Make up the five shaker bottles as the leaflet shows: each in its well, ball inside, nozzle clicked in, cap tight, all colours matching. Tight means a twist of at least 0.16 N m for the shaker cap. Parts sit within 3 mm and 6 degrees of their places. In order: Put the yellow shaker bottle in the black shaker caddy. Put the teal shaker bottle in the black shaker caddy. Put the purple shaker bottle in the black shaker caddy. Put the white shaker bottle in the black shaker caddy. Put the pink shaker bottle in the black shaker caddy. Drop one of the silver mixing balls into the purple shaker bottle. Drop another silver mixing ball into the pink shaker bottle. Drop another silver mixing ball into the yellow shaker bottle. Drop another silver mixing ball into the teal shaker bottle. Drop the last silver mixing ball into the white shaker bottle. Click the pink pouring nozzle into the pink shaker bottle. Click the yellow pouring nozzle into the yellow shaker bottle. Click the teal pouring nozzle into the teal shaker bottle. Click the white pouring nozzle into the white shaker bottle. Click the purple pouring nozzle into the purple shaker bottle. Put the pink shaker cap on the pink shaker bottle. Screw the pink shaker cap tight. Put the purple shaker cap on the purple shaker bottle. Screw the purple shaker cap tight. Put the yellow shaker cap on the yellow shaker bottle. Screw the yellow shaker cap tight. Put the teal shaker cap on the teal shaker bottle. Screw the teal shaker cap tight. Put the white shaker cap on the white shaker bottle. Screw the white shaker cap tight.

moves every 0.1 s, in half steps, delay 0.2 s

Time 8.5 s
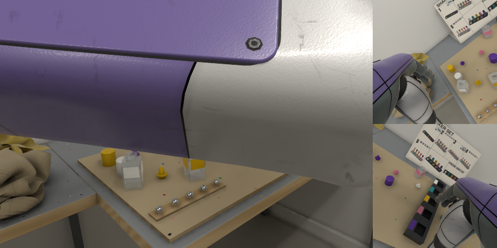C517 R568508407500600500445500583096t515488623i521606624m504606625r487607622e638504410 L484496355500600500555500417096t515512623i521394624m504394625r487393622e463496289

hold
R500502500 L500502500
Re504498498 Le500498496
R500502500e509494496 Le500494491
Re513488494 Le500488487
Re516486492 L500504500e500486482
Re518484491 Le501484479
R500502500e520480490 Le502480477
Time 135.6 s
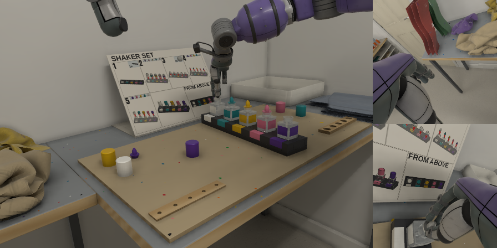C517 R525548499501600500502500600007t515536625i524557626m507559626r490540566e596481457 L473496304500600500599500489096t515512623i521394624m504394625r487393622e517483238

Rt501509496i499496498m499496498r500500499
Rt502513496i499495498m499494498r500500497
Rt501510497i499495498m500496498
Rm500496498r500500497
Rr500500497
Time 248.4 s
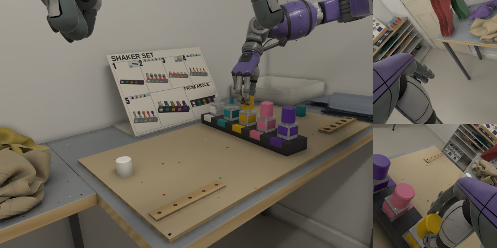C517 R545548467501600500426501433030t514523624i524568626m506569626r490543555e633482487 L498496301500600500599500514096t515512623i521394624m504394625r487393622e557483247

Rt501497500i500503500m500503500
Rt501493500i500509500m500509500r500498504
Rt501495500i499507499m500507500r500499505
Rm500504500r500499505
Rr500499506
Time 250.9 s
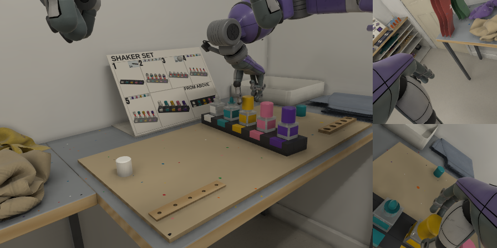C517 R545548467500600500571500570046t515516624i524577625m506577625r490540566e588478484 L498496301500600499599500514096t515512623i521394624m504394625r487393622e557483247

R502500499500390500500
R499500498500390500500
R499500498500388500500
R500500500498390501500
R501500502498390501500
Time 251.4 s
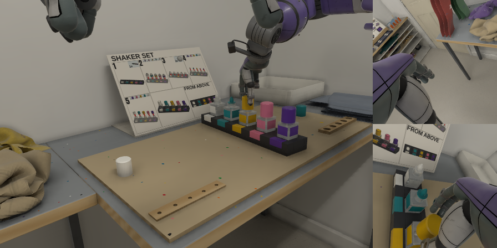C517 R545548467501600500479500598046t515516624i524577625m506577625r490540566e610482489 L498496301500600500599500514096t515512623i521394624m504394625r487393622e557483247

R501500502499388503500
R501500502499390503500t500506500i500495500m500494500
R501500502498398501500t500511500i500490500m500489500
R500500504499414503500t500512500i500489500m500488500e546492488
R498498505497452504500t500501500i500498501m500499500
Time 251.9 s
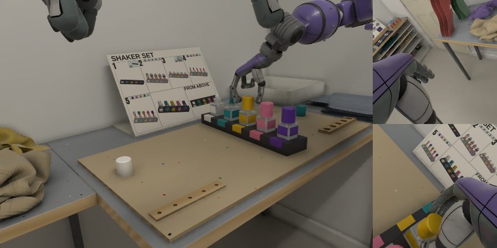C517 R545548467501600500407501537041t515519624i524575625m506574625r490540566e638488485 L498496301500600500599500514096t515512623i521394624m504394625r487393622e557483247

R499498503496484502500t500505498i500500499m500498498
R500500500498498501500t500513497i499497499m500495497r500500497
Rt501518495i499493498m500492497
Rt500515496m500492497r500500497
Rt500516496i499491498m500489497r500500497
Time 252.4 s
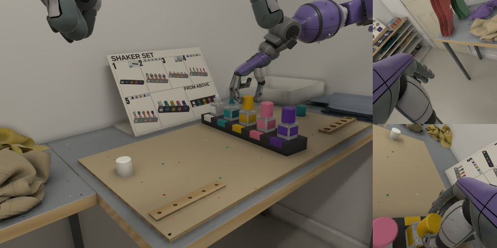C517 R545548467500600500400500506029t516525624i524570625m506570625r490540564e641487484 L498496301500600499599500514096t515512623i521394624m504394625r487393622e558483247

hold
R500500500500510500500r500500497
R500502500499542498500t500517495r500501497
R500502500499572498500
R498500501500594500500
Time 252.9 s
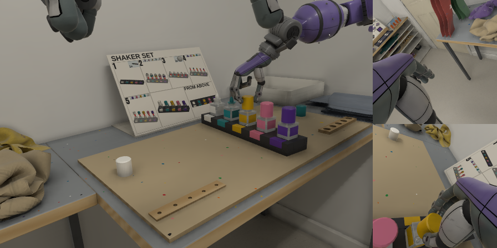C517 R545548467500600500401500512028t515525624i524568625m506569625r490541560e640486484 L498496301500600499599500514096t515512623i521394624m504394625r487393622e558483247

R498500501502606499500r500501498
R498500501502612499500
R497500499502614499500
R497502499502610499500
R500502500501612497500e375490491
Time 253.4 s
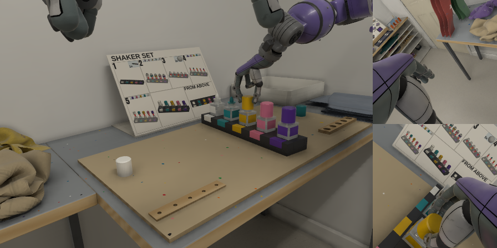C517 R545548467500600499447501584028t514525624i524568625m507569625r490542556e616484489 L498496301500600499599500514096t515512623i521394624m504394625r487393622e558483247

R501502502501612497500t504518496i499494499r500501499
R501502502501610497500e410490480
R502502499498612496500e425480479
R502502499498614496500e438466479
R501500502499614498500
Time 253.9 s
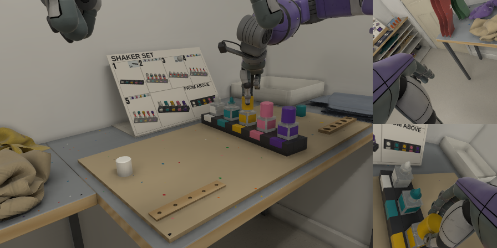C517 R544548467499600500532501595028t514525624i524568625m507569625r490543555e595483486 L498496301500600499599500514096t515512623i521394624m504394625r487393622e557483247

R501502502499612498500e472494489
R500502500499612498500
R500502500499612498500
R500502500499612498500
R500502500498612501500e528506511
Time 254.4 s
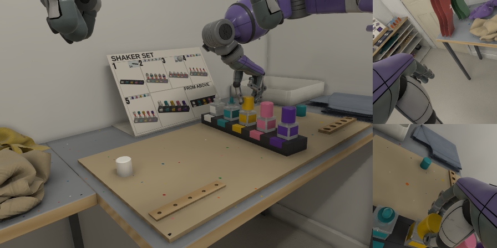C517 R545548467500600500599500515028t515525624i524568625m507569625r490543555e585480483 L498496301500600500599500514096t515512623i521394624m504394625r487393622e557483247

R501502502498614501500
R501502502498614501500
R500502500498612501500
R500502500500612500500
R501502502500612500500
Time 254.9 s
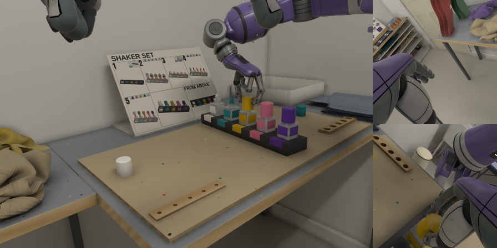C517 R545548467500600500573500431028t515526624i524568625m507569625r490543555e593482486 L498496301500600500599500514096t515512623i521394624m504394625r487393622e557483247

R501502502499612503500
R501502502499612503500
R501502502499614503500t503515496i499493498m499491497
R501502502501612502500t501507499i499497500m500496499
R501502502501612502500t499500500i500501500m501500500
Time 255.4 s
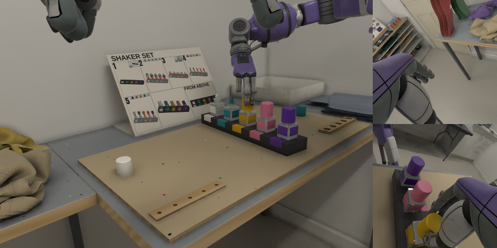C517 R545548467501600500473501404028t515526624i524568625m506569625r490543555e621485488 L498496301500600500599500514096t515512623i521394624m504394625r487393622e557483247

R500500500499582503500t499499500m501501500
R500500500497538504500t500498500i500502500m500502500
Rt501498500i500502500m499502500
Rt501496500i500504500m500504500
Rt500493500i500507500m500506500r500498504
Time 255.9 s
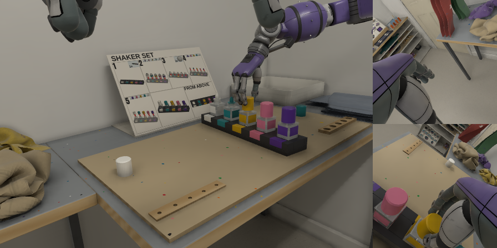C517 R545548467500600499419500441033t514523625i524571626m507571626r490543555e634485486 L498496301500600500599500514096t515512623i521394624m504394625r487393622e557483247

Ri500505500r500497506
Rr500497507
Rt500499500r500499506
R500500500502474499500r500500505
R501502502502430499500
